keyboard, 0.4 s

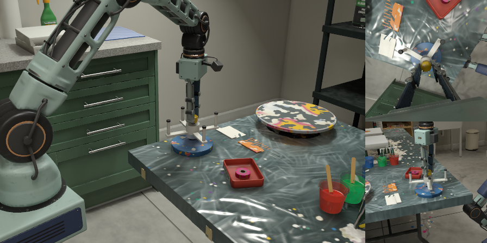R 35 473 1136, 0 100 0, -34 0 -94, 32. Camera 592, 0 40 91, 100 -1 0

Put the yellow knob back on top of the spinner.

> d1 f5 e1 x32
